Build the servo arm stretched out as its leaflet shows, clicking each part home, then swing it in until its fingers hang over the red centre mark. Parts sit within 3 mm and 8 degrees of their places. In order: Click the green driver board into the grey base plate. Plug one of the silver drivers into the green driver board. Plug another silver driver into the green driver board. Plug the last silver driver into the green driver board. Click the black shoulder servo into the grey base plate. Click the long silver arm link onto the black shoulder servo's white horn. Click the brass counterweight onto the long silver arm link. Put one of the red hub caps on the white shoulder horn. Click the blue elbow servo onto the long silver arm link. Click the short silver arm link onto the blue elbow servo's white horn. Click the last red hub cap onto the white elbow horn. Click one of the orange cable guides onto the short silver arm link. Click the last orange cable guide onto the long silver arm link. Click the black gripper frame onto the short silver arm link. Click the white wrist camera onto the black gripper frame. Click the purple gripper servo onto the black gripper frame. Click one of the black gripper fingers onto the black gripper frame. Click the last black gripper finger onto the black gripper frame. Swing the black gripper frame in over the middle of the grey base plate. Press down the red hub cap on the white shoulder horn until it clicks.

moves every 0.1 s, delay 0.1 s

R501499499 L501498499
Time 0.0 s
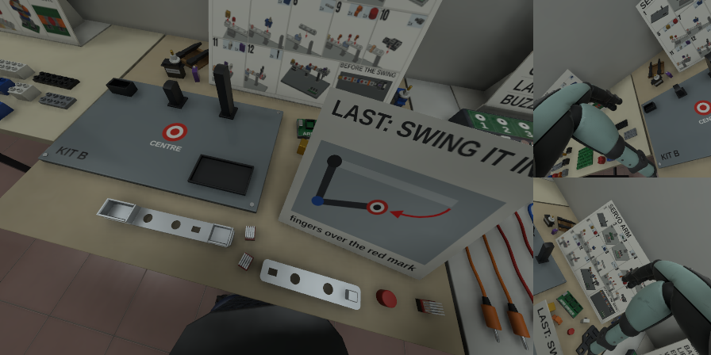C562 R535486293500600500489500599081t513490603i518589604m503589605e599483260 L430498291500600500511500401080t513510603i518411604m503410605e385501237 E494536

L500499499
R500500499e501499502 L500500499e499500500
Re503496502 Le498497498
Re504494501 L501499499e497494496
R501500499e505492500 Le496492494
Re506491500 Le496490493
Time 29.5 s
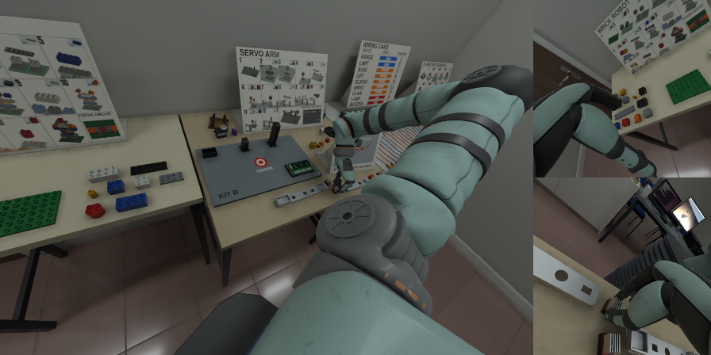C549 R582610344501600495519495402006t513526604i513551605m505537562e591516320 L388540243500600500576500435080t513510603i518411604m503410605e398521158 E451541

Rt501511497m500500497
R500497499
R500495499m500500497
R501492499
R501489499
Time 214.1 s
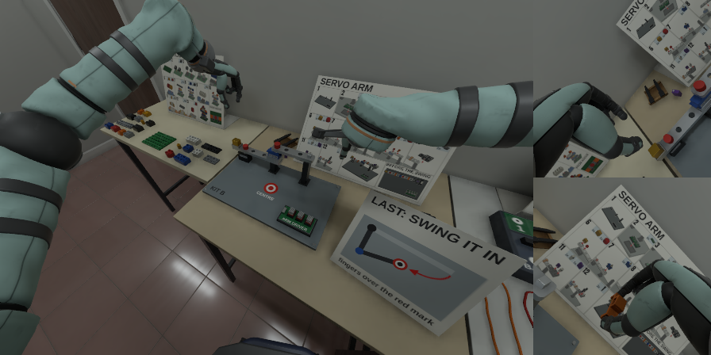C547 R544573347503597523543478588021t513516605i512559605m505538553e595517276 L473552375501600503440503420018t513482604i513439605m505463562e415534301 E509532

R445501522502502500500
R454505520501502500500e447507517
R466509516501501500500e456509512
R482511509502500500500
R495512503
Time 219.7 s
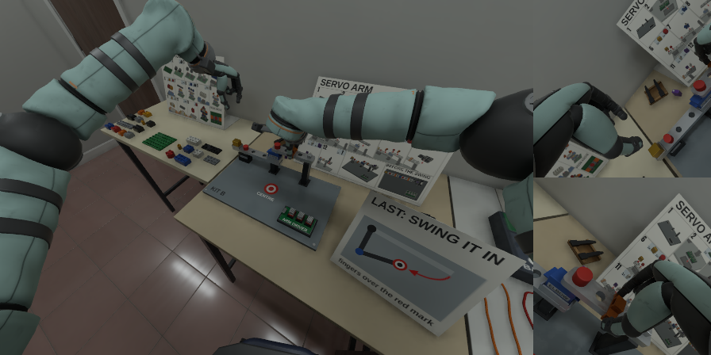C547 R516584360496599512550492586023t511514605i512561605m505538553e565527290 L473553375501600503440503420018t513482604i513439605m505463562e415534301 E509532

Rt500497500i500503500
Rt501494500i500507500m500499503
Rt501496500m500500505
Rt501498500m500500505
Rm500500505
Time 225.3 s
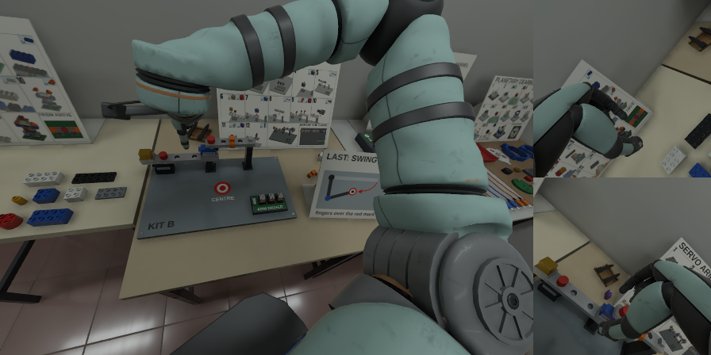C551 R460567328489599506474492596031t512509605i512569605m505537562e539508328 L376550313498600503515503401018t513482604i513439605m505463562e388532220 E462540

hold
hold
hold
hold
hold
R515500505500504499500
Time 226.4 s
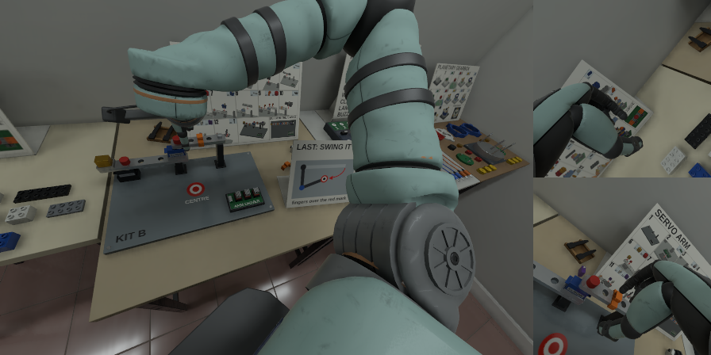C551 R469570331495600507485492599031t512509605i512569605m505537562e540507333 L368550299498600502526503403018t513482604i513439605m505463562e389532208 E456541

R552516520499524492500
R552517519499525492500
R552518519498525492500
R552520519497525493500
R552522519496525493500
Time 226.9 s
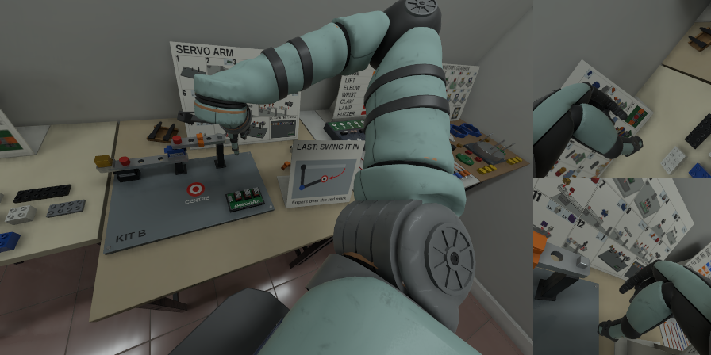C551 R498581343511599502529495596031t512509605i512569605m505537562e554510335 L368550299498600502526503403018t513482604i513439605m505463562e389532208 E456541

R551522519496524493500
R551523519496523494500
R550524519496522495500
R545525517497518496500
R538524514498514497500
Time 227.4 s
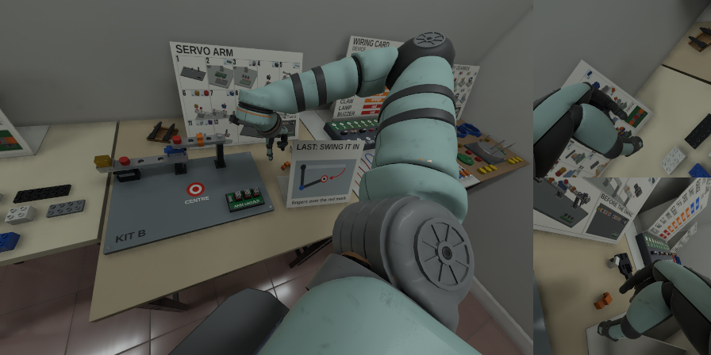C551 R526594353518597487566498575031t512509605i512569605m505537562e568518335 L368550299498600502526503403018t513482604i513439605m505463562e389532208 E456541

R527519509499510498500
R516514505499506499500
R507507501
R502501499
hold
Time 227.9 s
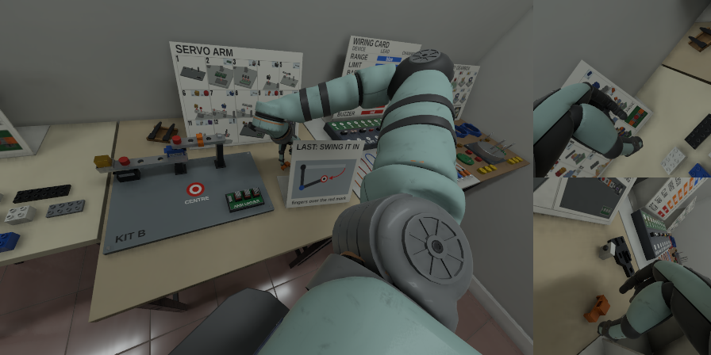C551 R536603357519596481576498565031t512509605i512569605m505537562e573523334 L368550299498600502526503403018t513482604i513439605m505463562e389532208 E456541

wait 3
R499498499
R499498498
R499498498
hold
hold
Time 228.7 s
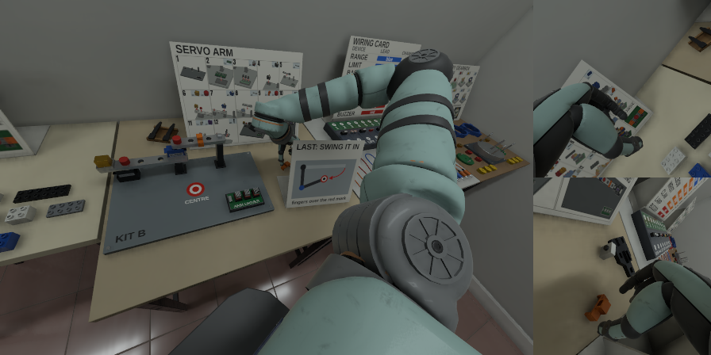C551 R535603357519597482575498566031t512509605i512569605m505537562e572523335 L368550299498600502526503403018t513482604i513439605m505463562e389532208 E456541

R501508499500501499500
R501516499
R501515499
R501510499
R501504499
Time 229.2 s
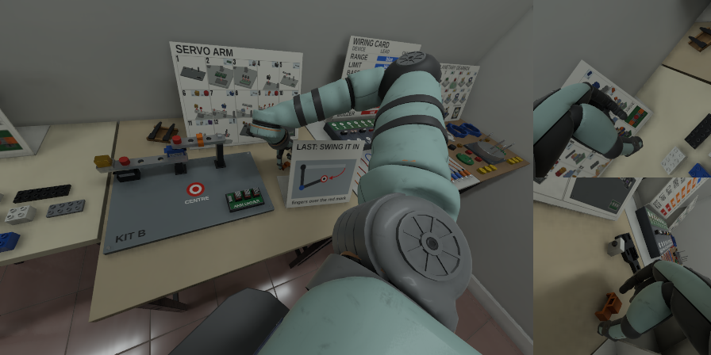C551 R535609357520596481576497565031t512509605i512569605m505537562e570525336 L368550299498600502526503403018t513482604i513439605m505463562e389532208 E456541

hold
hold
Rt500503500i500497500
R500499499t500505500i500495500
hold
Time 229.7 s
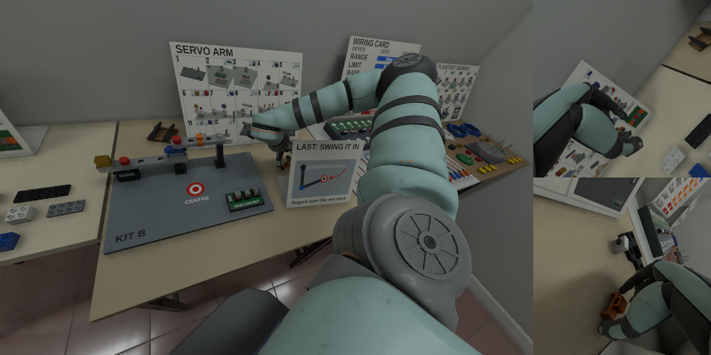C551 R535610357519596482576497565030t512510605i512568605m505537562e569526337 L368550299498600502526503403018t513482604i513439605m505463562e389532208 E456541

Rt500504500i500495500
Rt500504500i500495500
Rt500504500i500495500
Rt500504500i500495500
Ri501497499
Rt500507499i501493499m500500499
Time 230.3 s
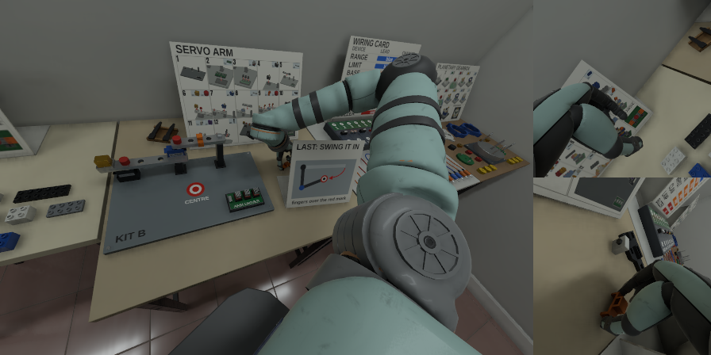C551 R535610357519596482576497565021t512516605i512562606m505537562e569526337 L368550299498600502526503403018t513482604i513439605m505463562e389532208 E456541

Rt501511498i502489498m500500497
hold
Rt501512497i501488497m500500497
Rm500500497
R501496499t501512498
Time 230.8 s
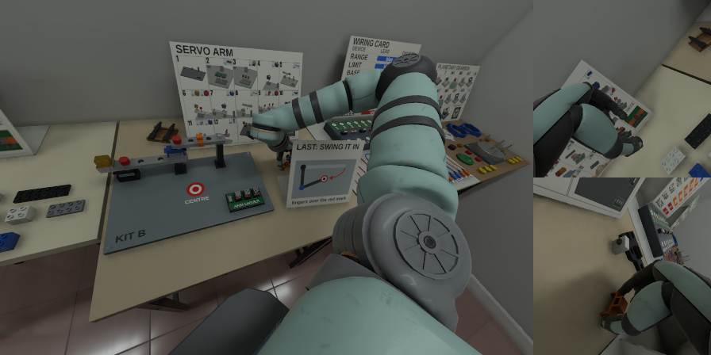C551 R535610357519596482576497565020t513517605i513560605m505537559e569526337 L368550299498600502526503403018t513482604i513439605m505463562e389532208 E456541

R501493499
R500490499m500500498
R500488499
R501488499
R500490499m500500498
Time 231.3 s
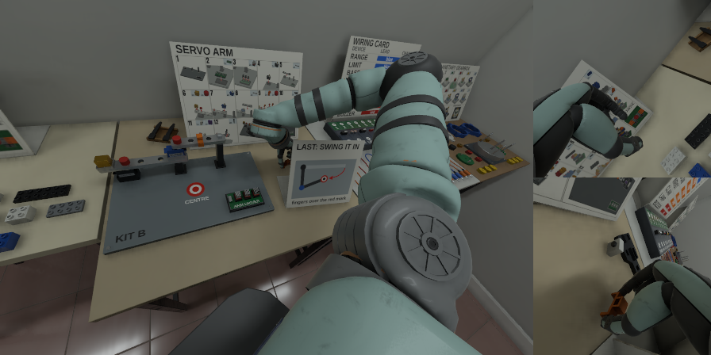C551 R535607357519596482576497565020t513516605i512560605m505537555e570524336 L368550299498600502526503403018t513482604i513439605m505463562e389532208 E456541

hold
hold
R501498499
hold
R499497497
R490492490501497500500
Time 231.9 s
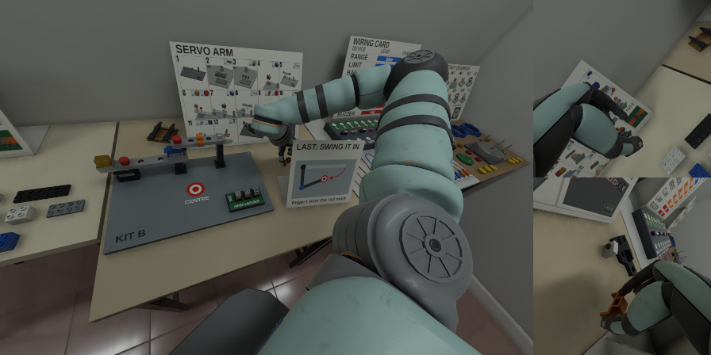C551 R536605357519596482576497565020t513516605i512560605m505537553e571524335 L368550299498600502526503403018t513482604i513439605m505463562e389532208 E456541

R479485482501494500500
R467479475501490499500
R459475472501487499500
R455473472501485499500
R453473474501483499500
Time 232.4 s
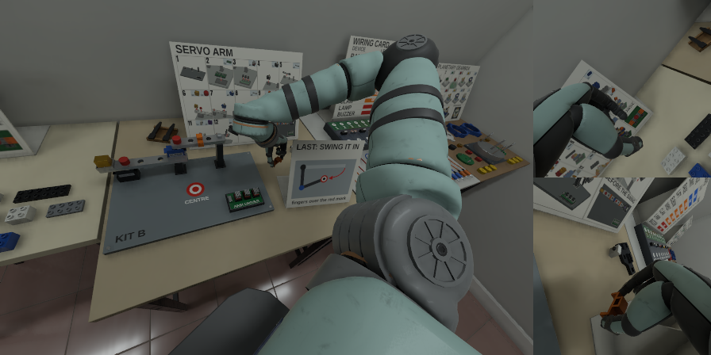C551 R522597347523597487565495575020t513516605i512560605m505537553e562519337 L368550299498600502526503403018t513482604i513439605m505463562e389532208 E456541

R451474477501482499500
R450475479501481499500
R449475482501480499500
R449476484501480500500
R448478486501479500500
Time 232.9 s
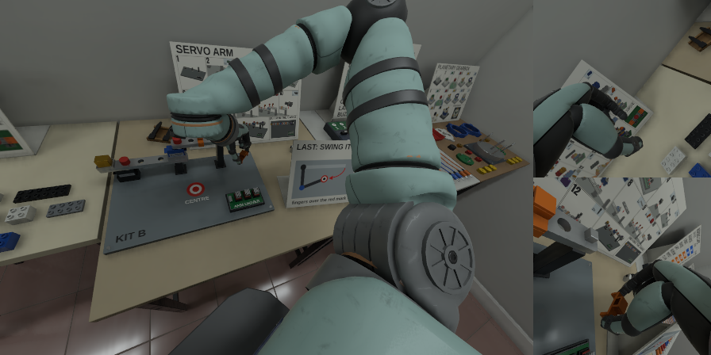C551 R495583335528596499535491593020t513516605i512560605m505537553e538509334 L368550299498600502526503403018t513482604i513439605m505463562e389532208 E456541

R446480489502479500500
R445483492502480501500
R444486494502480501500
R444492498502481501500
R445499501502482502500
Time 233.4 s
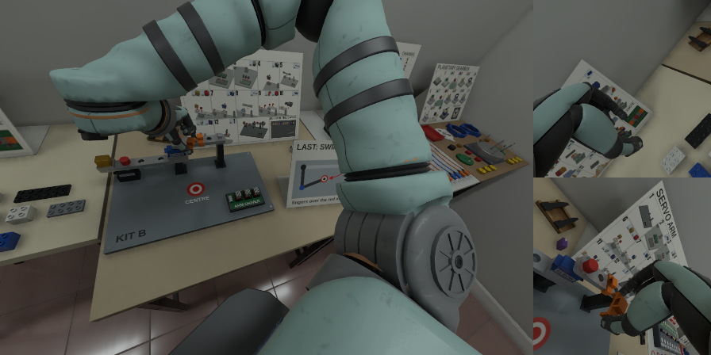C551 R465573330527595513497488599020t513516605i512560605m505537553e518503326 L368550299498600502526503403018t513482604i513439605m505463562e390532208 E456541

R450512503502483502500
R457525505501485502500
R472532505501488502500
R488532503501491502500e491528508 Le501501502
R497525502
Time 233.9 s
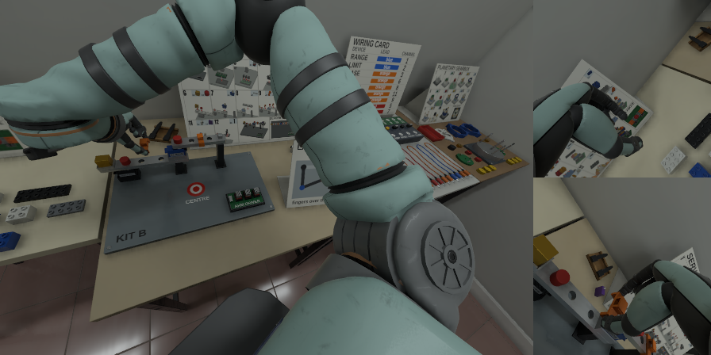C551 R439582331521595522469486594020t513516605i512560605m505537553e503513322 L368550299498600502526503403018t513482604i513439605m505463562e390532208 E456541

R501517501500498501500
R502509500
hold
hold
hold
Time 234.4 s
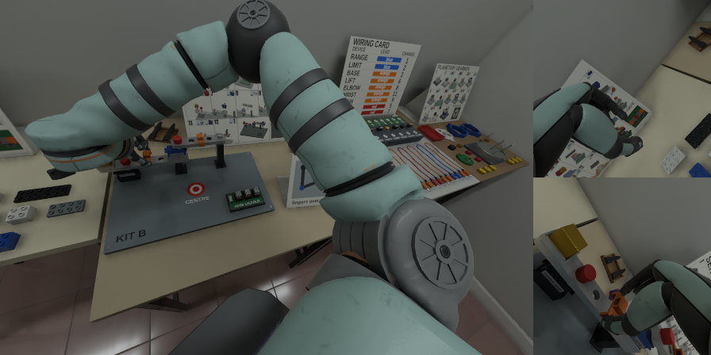C551 R438591331519595523464485592020t513516605i512560605m505537553e501519324 L368550299498600502526503403018t513482604i513439605m505463562e390532208 E456541

hold
hold
R502499501
R503499501
hold
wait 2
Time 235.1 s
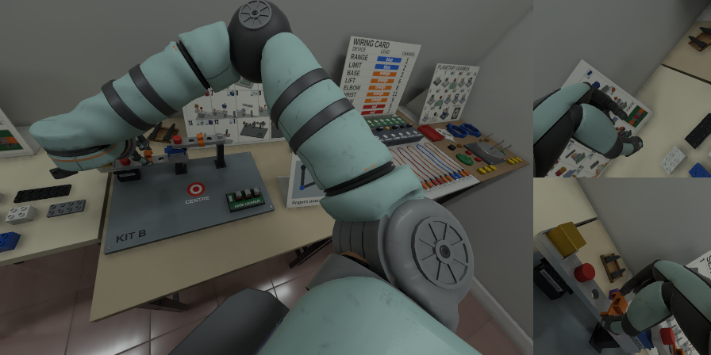C551 R438591331519595523464485592020t513516605i512560605m505537553e502519324 L368550299498600502526503403018t513482604i513439605m505463562e390532208 E456541

R501499500
R501501500500500501500
R501502500
R501502500
R501502499
R502502500
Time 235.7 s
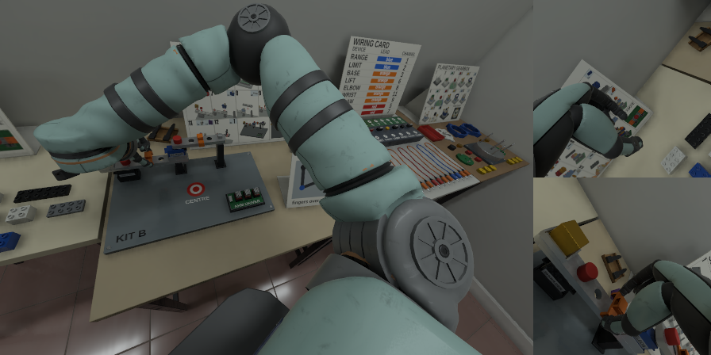C551 R438593332518596523464485592020t513516605i512560605m505537553e501520324 L368550299498600502526503403018t513482604i513439605m505463562e390532208 E456541

R501500501
R500499502499500500500
R500500502496500499500
R501501502493499498500
R501501502492499497500
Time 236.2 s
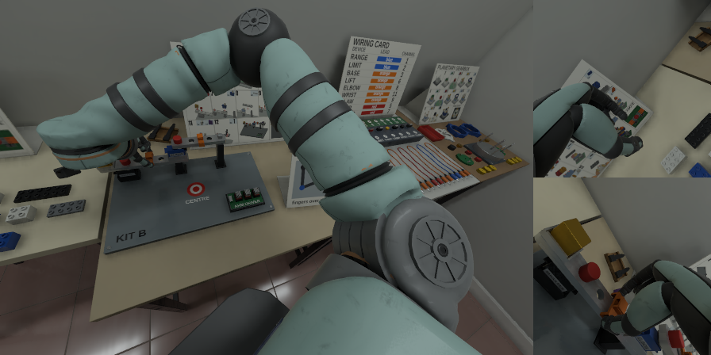C551 R438594332520596519464489593020t512516605i512560605m505537553e502521325 L368550299498600502526503403018t513482604i513439605m505463562e390532208 E456541

R501501501492500497500
hold
hold
hold
R501501500499500500500
R501504500
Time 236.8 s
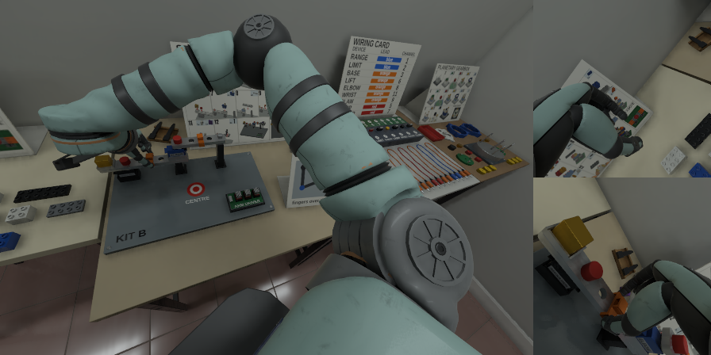C551 R438595332523597511464498593020t513516605i512560605m505537553e503523327 L368550299498600502526503403018t513482604i513439605m505463562e390532208 E456541

R502504500
R502503500
R501502500t503513497i502489498m500501499
R501501500
R501499500
